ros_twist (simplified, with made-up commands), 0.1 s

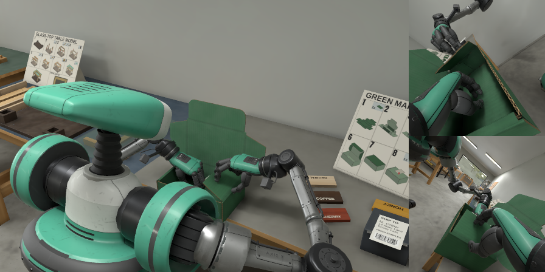R 455 -93 909, -3 47 -88, -6 88 47, 46, tips 15 22 124, 24 80 125, 6 86 125, -10 40 62, -21 40 55. L 468 46 820, 6 -20 -98, -8 98 -20, 9, tips 15 -36 124, 24 -60 125, 6 -60 125, -10 -40 66, -22 -39 60. Base. Camera -417 -610 1629, 72 50 -48, 56 -83 -2

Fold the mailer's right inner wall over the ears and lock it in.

right_twist: {linear: {x: 0.004, y: -0.010, z: -0.028}, angular: {x: 0.05, y: 0.02, z: 0.03}}
right_gripper: {position: 0.054}
right_thumb: {thumb_x: 0.002, thumb_y: -0.019, thumb_z: -0.008}
right_index: {index_x: 0.000, index_y: 0.000, index_z: 0.000}
right_middle: {middle_x: -0.001, middle_y: -0.015, middle_z: 0.000}
right_ring: {ring_x: 0.010, ring_y: 0.000, ring_z: 0.012}
right_little: {little_x: -0.010, little_y: -0.009, little_z: 0.012}
left_twist: {linear: {x: 0.000, y: 0.000, z: 0.000}, angular: {x: 0.00, y: 0.00, z: 0.00}}
left_gripper: {position: 0.023}
left_thumb: {thumb_x: 0.000, thumb_y: 0.013, thumb_z: -0.006}
left_index: {index_x: 0.000, index_y: 0.000, index_z: 0.000}
left_middle: {middle_x: 0.000, middle_y: 0.000, middle_z: 0.000}
left_ring: {ring_x: 0.000, ring_y: 0.000, ring_z: 0.000}
left_little: {little_x: 0.000, little_y: 0.000, little_z: 0.000}
cmd_vel: {linear: {x: 0.000, y: 0.000}, angular: {z: 0.00}}
